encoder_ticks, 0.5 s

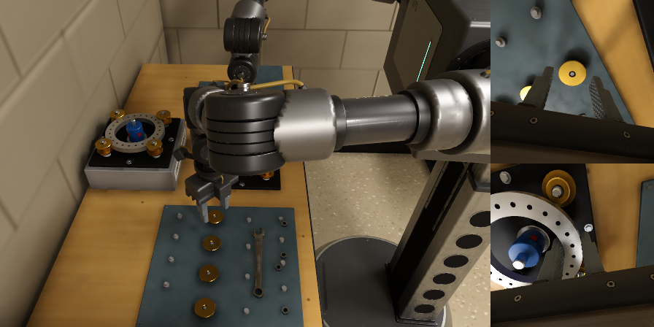R joints 94 11 -113 101 -67 0 -5, 483 -95 50, 0 0 -100, 6 -100 0, 23. L joints 95 21 -118 96 -63 1 123, 525 177 37, 1 0 -100, -66 -75 0, 50. Torso joints 731. Base. Camera 399 752 727, 7 -73 -68, -100 -10 0
3122,2178,758,3195,1283,2050,1990,23,3127,2283,705,3143,1327,2064,3451,50,731,0,0,2048

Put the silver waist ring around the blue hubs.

3114,2178,756,3191,1289,2044,1986,0,3127,2282,705,3142,1327,2065,3451,50,731,0,0,2048
